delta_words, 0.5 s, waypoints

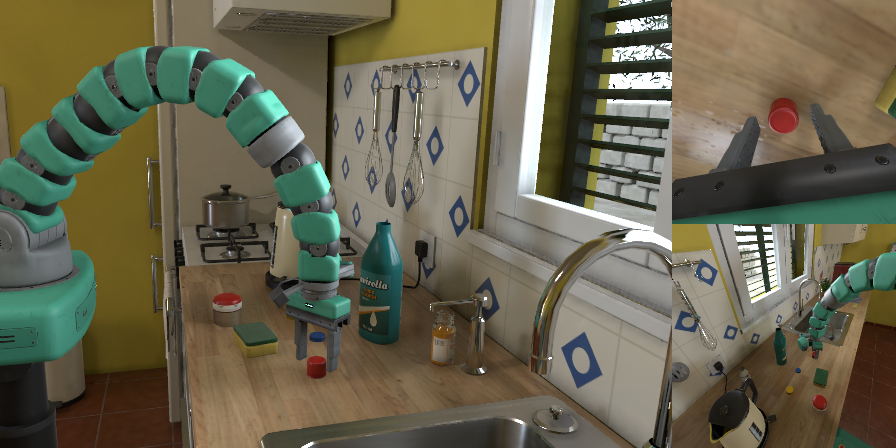R -23 465 975, -1 100 -1, -79 0 61, 61. Camera 496, 1 22 98, 100 -3 0

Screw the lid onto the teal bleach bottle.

R down 14 tipaway 0 close 40
